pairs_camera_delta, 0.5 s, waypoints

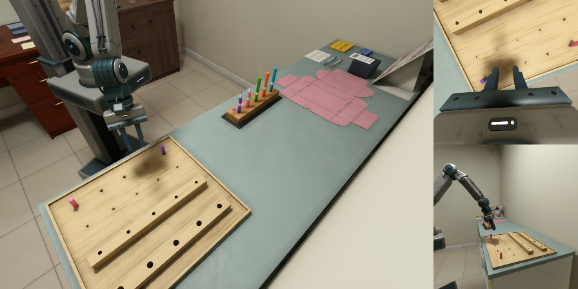R -255 1 708, 13 87 48, -90 30 -30, 29. Camera 657, 2 -68 -73

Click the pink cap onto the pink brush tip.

position x=-153 y=+110 z=-68 rotation rx=-0.1 ry=+10.2 rz=+11.1
